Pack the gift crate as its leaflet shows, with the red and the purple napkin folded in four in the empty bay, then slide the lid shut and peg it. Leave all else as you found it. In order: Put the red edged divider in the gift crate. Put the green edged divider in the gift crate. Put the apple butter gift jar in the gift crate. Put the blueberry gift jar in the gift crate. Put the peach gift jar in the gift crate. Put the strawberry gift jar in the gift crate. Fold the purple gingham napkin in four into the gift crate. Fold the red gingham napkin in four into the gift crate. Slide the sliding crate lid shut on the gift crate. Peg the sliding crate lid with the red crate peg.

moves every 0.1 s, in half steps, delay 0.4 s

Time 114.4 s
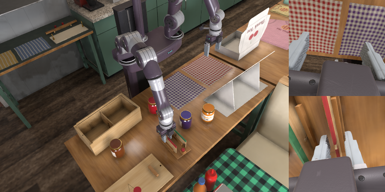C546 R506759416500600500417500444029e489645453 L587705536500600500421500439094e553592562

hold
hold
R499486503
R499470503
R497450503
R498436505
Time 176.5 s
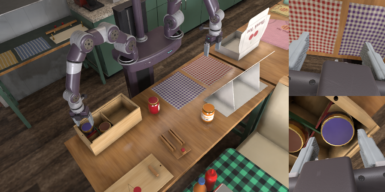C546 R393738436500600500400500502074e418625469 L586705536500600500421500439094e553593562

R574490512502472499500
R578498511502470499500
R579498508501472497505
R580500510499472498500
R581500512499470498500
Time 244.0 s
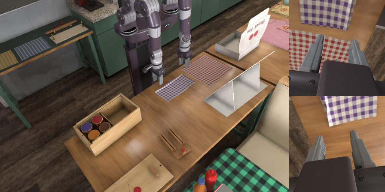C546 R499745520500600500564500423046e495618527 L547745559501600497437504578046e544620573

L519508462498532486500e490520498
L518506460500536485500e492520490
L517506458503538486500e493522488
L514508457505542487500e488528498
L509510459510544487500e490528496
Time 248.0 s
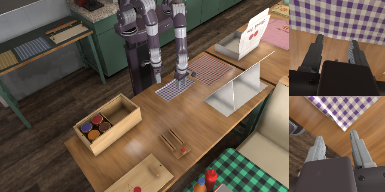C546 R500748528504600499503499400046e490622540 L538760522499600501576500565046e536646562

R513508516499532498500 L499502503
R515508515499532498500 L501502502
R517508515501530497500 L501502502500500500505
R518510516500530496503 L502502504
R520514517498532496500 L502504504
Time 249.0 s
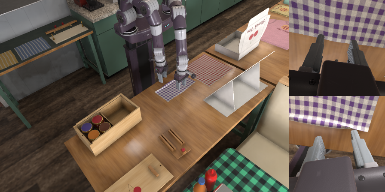C546 R509755535506600495445499416044e495629548 L538763522499600502576500565044e536649562

R533524521499520498500
R521512513499512498500
R509504507 L501498502
hold
R501498502501500497500 L499498503
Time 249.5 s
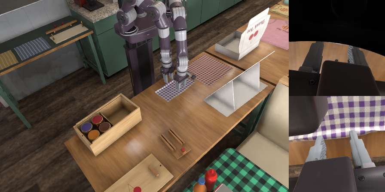C546 R519764542504600493425499434044e505638553 L538764522498600503576500565044e536651562

hold
R500498500500500500500
hold
R499500503 L501498502
hold
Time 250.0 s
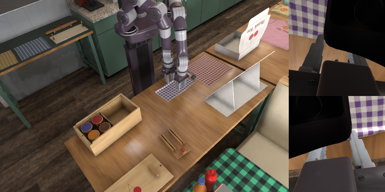C546 R521764542506600493424500435044e506639554 L538764523498600503576500565044e536651562

hold
R501500502 L501502502
R501506502 L501508502
R503512501 L501514502
R503516501 L501518502
R499516503 L503518501
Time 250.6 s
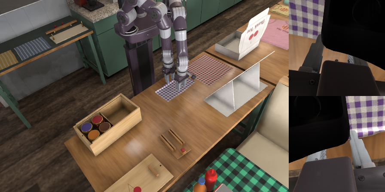C546 R521765542505600493424500435044e506639554 L538764523498600503576500565044e536651562

R499516503 L501518502
R499516503 L501518502
R499514503 L500516500
R499512503500500500497 L500510500
R501506502 L499506503
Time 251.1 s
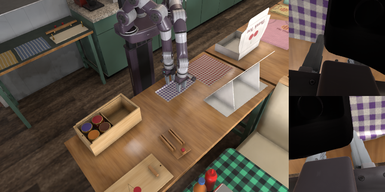C546 R521769542505600493424499435044e506644554 L538769523498600503576500565044e536656562

R499502503
R498502501 L500504504500502500500
hold
hold
hold
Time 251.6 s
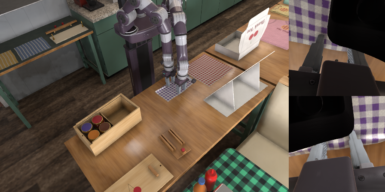C546 R521772542505600493424500436041e506646554 L538772522498600503576500565044e536659562

R498502501500500500505
hold
hold
R499502503498500501490 L500504504500500500490
L500502504500500500490
R498500501
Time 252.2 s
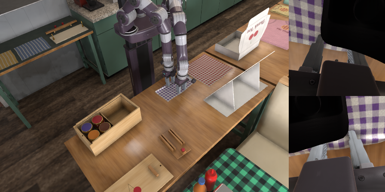C546 R521772542506600494423500436046e506646553 L539772522498600502577500564044e537659562

hold
hold
R499500503500500500492 L498502505500500500494
hold
hold
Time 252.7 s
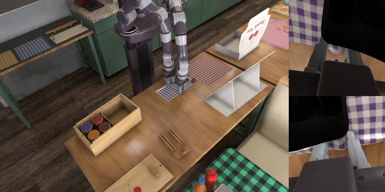C546 R521772542505600493423500436036e506646553 L539772522498600502577500564034e537659562

hold
R499500503500500500493 L499502503503500501492
hold
L500502504500500500500
hold
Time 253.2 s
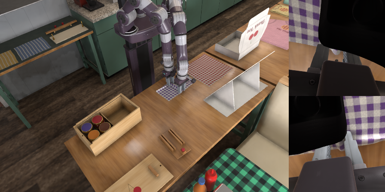C546 R521772542505600493423500436028e506646554 L538772522498600502577500564028e536659562

R499500503499498498492 L500502504500500500493
R501498502
R501498502500500500500
hold
hold
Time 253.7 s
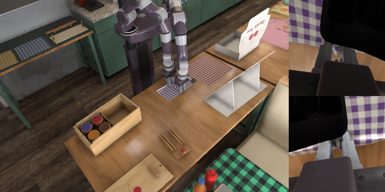C546 R521772543506600493423500436013e506646554 L538772522498600503577500564013e536659562

hold
R499498503500500500495 L500502504500500500495
L499502503
R500498500
hold
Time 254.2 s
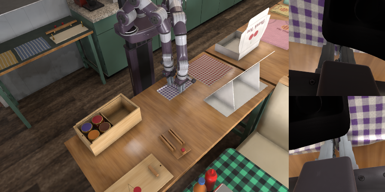C546 R521772543506600493424500435013e506646554 L538772522498600503577500564013e536659562

R498500501
R498500501498500501495
hold
R501498502500500500500
hold
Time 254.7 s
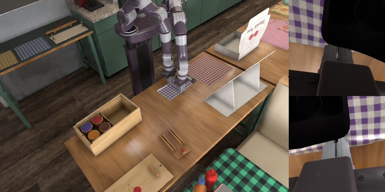C546 R521772542506600494424500435006e506646554 L538772522498600503577500564008e536659562

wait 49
L500500504
R499492503 L500496504
R499486503 L497490503
R499478503 L497478503
R499470503 L501468502500500500495
R499468503 L501466502
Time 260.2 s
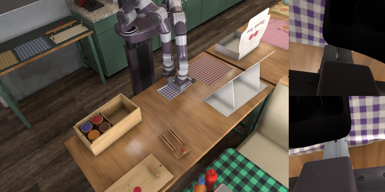C546 R521772542506600493424500435002e506645554 L538772522498600503577500564008e536658562

R499468503 L498468501
R499468503 L498468501
R499470503 L500468500
R497472503 L499468503
R497472503 L499470503
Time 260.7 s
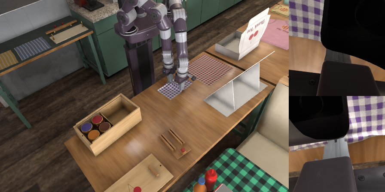C546 R521764542506600493424500435002e506638554 L538765522498600503577500564002e536651562

R497480503 L499478503
R499488503 L499488503
L501494502
hold
hold
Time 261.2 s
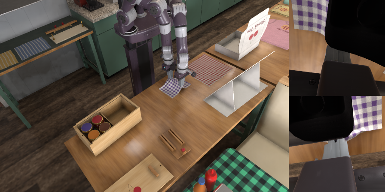C546 R521756543506600493424500435002e506631554 L538757522498600503577500564002e536644563

hold
hold
hold
hold
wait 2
Re505498496
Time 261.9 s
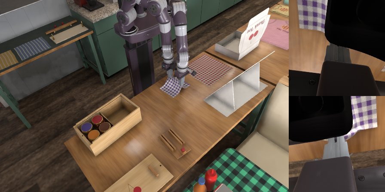C546 R521756543506600493424500435002e506630554 L538756522498600503577500564002e536644563

R498494501 L499494503500498500500
R501482497500496500500 L500484500500496500500
R500468496501492502500 L502468499500492500500
R498452496501490502500 L504448500500490500500
R496440495501488502500 L508436503500488500500
R493438494502488504500 L507436506500488500500
R491442495502486504500 L506440504500486500500
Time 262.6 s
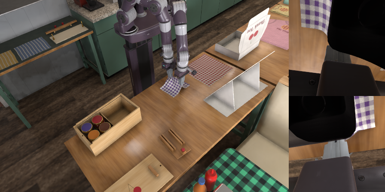C546 R521752542506600494426500433002e507626553 L538753522498600503574500567002e536641563

R494448492501484502500 L505446502502484499500
R494452492501484502500 L503450503502484499500
R491458493502482504500 L500456506500482500500
R489460494502480504500 L499460507500480500500
R484466494503476501500 L497464508500478500500
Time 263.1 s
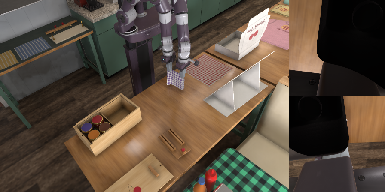C546 R520736539505600495435500424002e506610550 L540737523497600502565500576002e537627567

R482468493501474502500 L494464507500476500500
R480468489499474503500e474476500 L490466508502474499500e496476510
R481468486499472503500 L491468510500472500500
R476472489500470506500e464482507 L489470515500472500500e494478518
R479470485500470506500 L488468512500470500500
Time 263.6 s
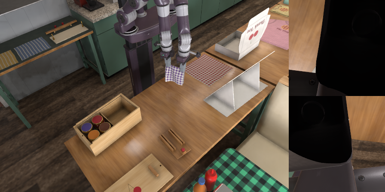C546 R517726537505600498449501414002e505601547 L540727524497600501551500586002e537619570

R470472485500468504500 L487474514502468499500
R476470484499468503500 L483470511500468500500
R479478485499468503500 L482476514500470500500
R479480487499470503500 L482476514502470499500
R479482487501470502500 L481480512502470499500
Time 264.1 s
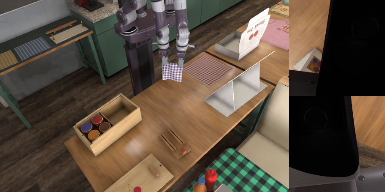C546 R511717532503600499477500403002e495592547 L537718526498600500522500598002e535610575

R477482486501470502500 L479486513500472500500
R477484486498472501500 L476486515500472500500
R475484487498472501500 L473482513500472500500
R475482487499472503500e474494505 L469482513502472499500
R475484487499472503500 L469484513502472499500
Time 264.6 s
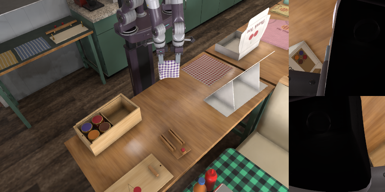C546 R506712528502600500504500400002e489589546 L532713529498600500496500600002e532606577

R473486487499472503500 L465486515500472500500
R472488490501472502500 L462484514500472500500
R472488490500472500500 L461486514500474500500
R470488491498474501500 L461488514500472500500
R469490493498474501500 L461490514500472500500
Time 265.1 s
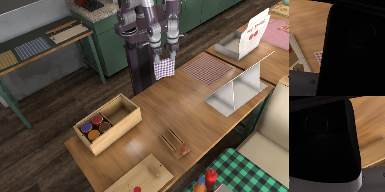C546 R498708523501600500533500406002e481586547 L523708532499600500466500594002e526602582

R470492495499472503500 L458492513500474500500
R472492495499474503500 L455494512500474500500
R475494497498478501500 L459496511501476502500
R482496499500482500500 L471496508501484502500
R488498498500490500500 L485496506500490500500
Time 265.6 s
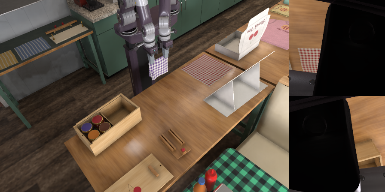C546 R490705521501600500557500418002e475584547 L511705536500600499443501582002e520599585

L495498504
R501498502499498503500
R502498504
R500498504500500500500
hold
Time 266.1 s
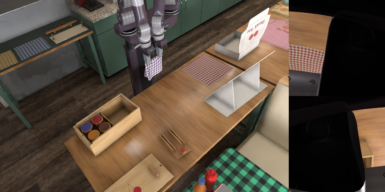C546 R485705519501600500567500426002e473584546 L504705537500600500432500573002e517599586

hold
L499498503
hold
hold
hold
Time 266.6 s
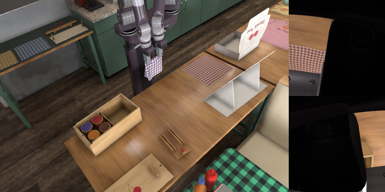C546 R485705519500600500568500427002e473584546 L504705537500600500432500573002e517599585

hold
hold
hold
hold
B500498500
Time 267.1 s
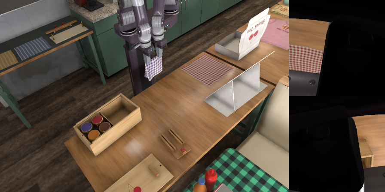C546 R485705519500600500568500427002e473584546 L504705537500600500432500574002e517599585

B500493500
L499498503 B501484500
B501475500
B501467500
B501459500
B501452500
B501447499
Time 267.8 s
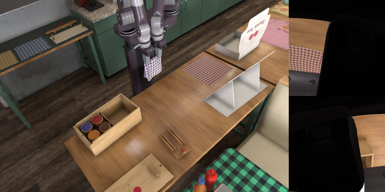C546 R482704517499600500568500427002e468584542 L501705534500600499432500574002e512599581

B502442499
B502440500
B502437500
R501498502 B502436500
B502437500
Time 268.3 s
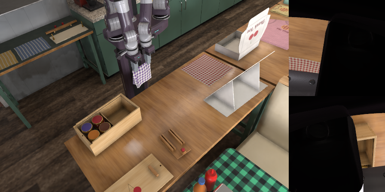C546 R462705500500600500568500426002e447584525 L481705518500600500432500574002e490599564

B502439499
B502442499
B501448500
B501452500
B501459500
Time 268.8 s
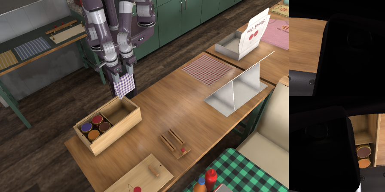C546 R435705478500600500568500426002e420584503 L454705495500600500432500574002e463599542

B501467500
B501476500
B501484500
B500492500
hold
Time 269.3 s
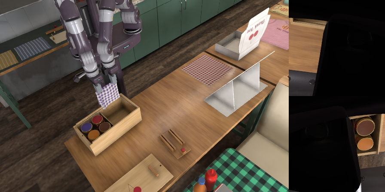C546 R414705461500600500568500426002e401584488 L433705479500600500432500574002e445599527

hold
hold
hold
hold
hold
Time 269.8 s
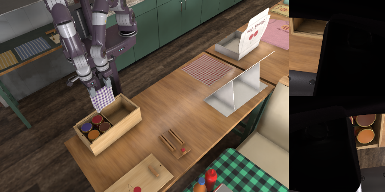C546 R410705458500600500568500426002e397584485 L429705475500600500432500574002e441599524

hold
hold
hold
hold
hold
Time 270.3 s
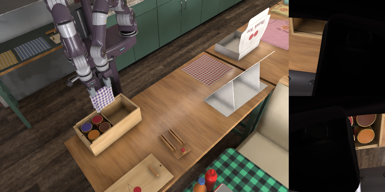C546 R409705457500600500568500426002e397584485 L428705475500600500432500574002e441599524

hold
hold
hold
hold
R514498507 L513498505
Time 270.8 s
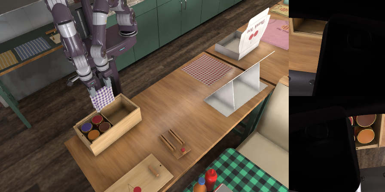C546 R409705458500600500568500426002e397584485 L429705475500600500432500574002e441599524

R528498510 L527498508
R540500512 L542500513
R547504513 L551504513
R541506511 L543504510
R529508507 L526504506
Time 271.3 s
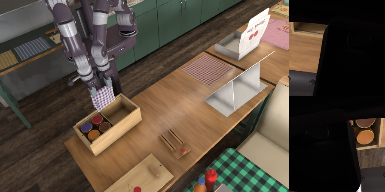C546 R412705458500600500568500426002e399584485 L431705476500600500433500574002e443599524

R516516502502500499500 L512514504502500499500
R506526500503498501500 L505526502503500501500
R502540499504500505500 L503538503504498505500
R502548499507500506500 L504548505505498507500
R501548502507500506500 L503548501506500508500
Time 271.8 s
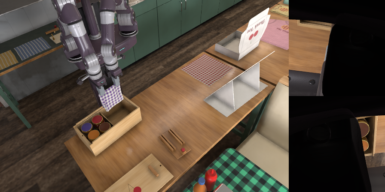C546 R422708460499600501568501426002e406587484 L441707477500600500433499574002e447599524

R498544505508500508500 L501548502508500510500
R497542508508500510500 L496546506510500509500
R496542510509500511500 L491544510510500509500
R494540511511500511500 L490542513512500512500
R491538510514498512500 L491540515513500514500
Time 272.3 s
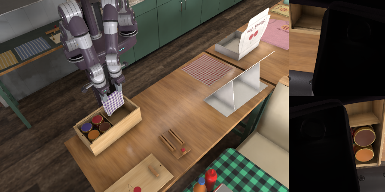C546 R422720460493600507567510427002e413597474 L441720477493600507432490573002e449608516

R488536512514498513500 L493540514513500514500
R488534514514500513500 L492536512513500514500
R492526512511500511500 L492526512511500511500
R495516509505500507500 L495516509508500508500
hold
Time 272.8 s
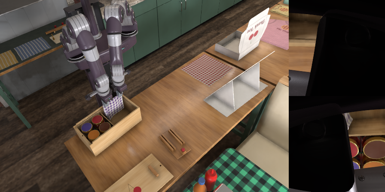C546 R420732462482596519566527429002e419609467 L439732480483597519435474571002e451620509

L500500504
R500498504500500500500
hold
hold
hold
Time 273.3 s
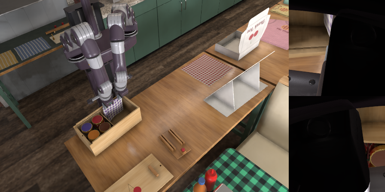C546 R418736463477594525564534431002e421615464 L438737481477594525437466569002e453625506

hold
hold
hold
hold
hold
hold
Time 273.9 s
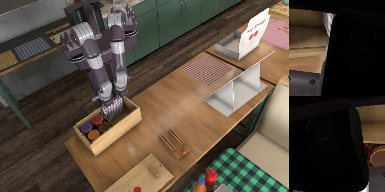C546 R418736463477594525564534431002e421615464 L438737481477594525437466569002e453625506

hold
R496500510503500501500 L495500509501498502500
R490504517503500503500 L489502515503498503500
R486512519504500505500 L488506518503500503500
R489518515 L489514515503500503500
R500522504 L498522505
R509524496 L507524495
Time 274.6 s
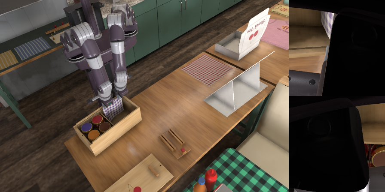C546 R418737465476594526564535431002e421615464 L437737482476594525436465569002e453625506

R515522489 L513522490
R518518486 L517518484
R519516483 L520514481497500499500
R518514481497500497500 L521510483497500497500
R517512480 L520512481497500497500
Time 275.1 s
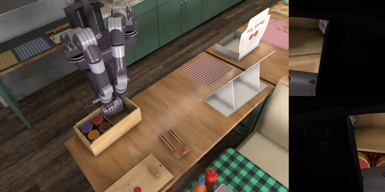C546 R418743465475593528563538432002e424622462 L437743483475593528437462568002e453631504

R519510479497500497500 L520514481497500497500
R520514481496500495500 L522514480494500496500
R520516481493500494500 L523516482493500494500
R520516481493500494500 L519516483492500492500
R520516481491500493500 L517516484492500492500
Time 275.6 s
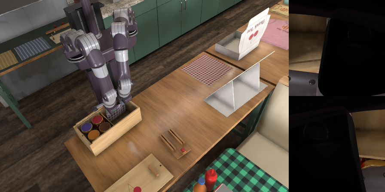C546 R423748459476594526563535431002e425627460 L442747476476594526436465569002e456637502

R520516481490500491500 L516516482490500491500
R518516481489500489500 L518518481490500491500
R516516482490500491500 L518518481490500491500
R516516482490500491500 L520518481489500489500
R518516481489500489500 L519518483489500489500
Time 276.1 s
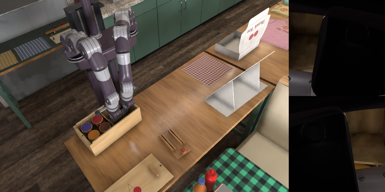C546 R428753453482596519565526429002e426631460 L448752471483597519434474571002e457641502

R518518481489500489500 L518516481487500490500
R517516484490500491500 L517514484489500489500
R517514489490500491500 L514514487490498491500
R514512492492500492500 L511510489491500493500
R508508494494500496500 L507504495
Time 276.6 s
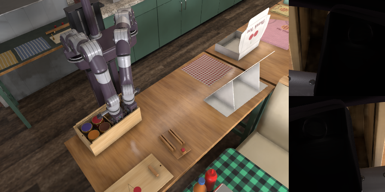C546 R433757448490599511567515427002e426634459 L452757466490599511433485573002e457644501

L504500498
hold
R502496504499500498500
hold
R499498503
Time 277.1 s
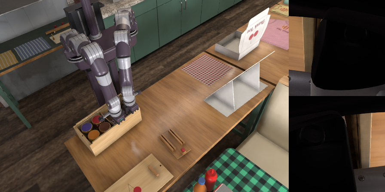C546 R436761444496600504567506426002e427637458 L455760462496600504432494573002e457647501

R499498503500500500516 L500498504499500498517
L498498505
R498496505500500500509 L498496505500500500503
R496494506 L499494507
R498494505
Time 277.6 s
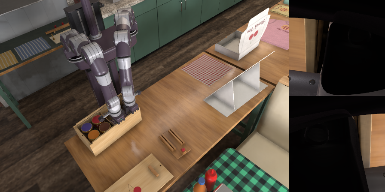C546 R436761444497600504567505426011e427637458 L455760462497600504432495573017e457647501

R499492503 L500494504
R499492503 L499492503
hold
R501496502
L501498502
